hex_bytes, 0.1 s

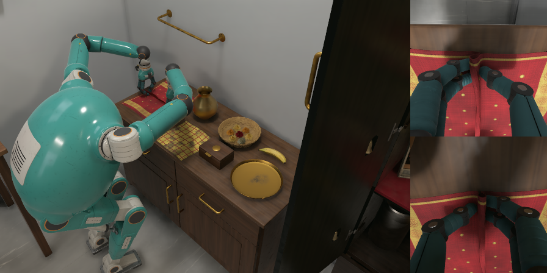R -157 1196 1533, 0 100 0, -74 0 -67, 6, tips 0 -11 145, 12 14 146, -12 11 146. L -316 1196 1700, 0 100 0, 74 0 67, 6, tips 0 9 146, 12 -15 147, -12 -13 147. Base. Camera 1213, 0 67 74, 100 1 0

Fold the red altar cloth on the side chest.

800800800800800800FFF8008197FD8007EE7FE8007EE800800800800800800800FFF8007E3806800816806800826806800800800
